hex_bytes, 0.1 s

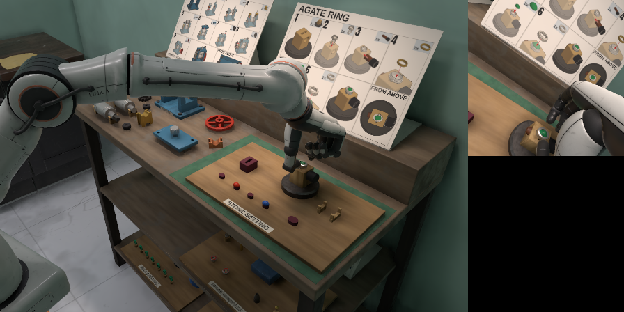R 171 556 796, -1 100 1, 75 1 67, 20, tips 24 38 154, 24 96 156, 9 62 105, -14 57 93, -30 56 84. Camera 641, 0 55 83, 100 0 0

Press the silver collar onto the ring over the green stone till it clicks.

8087EE7BB800800800DB8800800800800800800800800800800800800800800800
